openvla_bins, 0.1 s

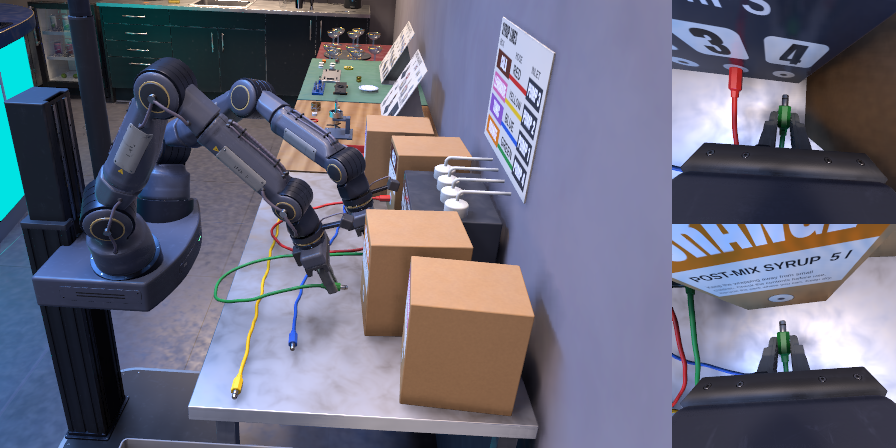R -10 129 1277, 34 79 51, 1 54 -84, 17. L 97 66 1399, 33 88 34, -3 37 -93, 17. Base. Camera 779, 4 -89 -46

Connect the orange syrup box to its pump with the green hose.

130 132 130 128 130 124 0 130 132 130 127 130 124 1 128 128 128
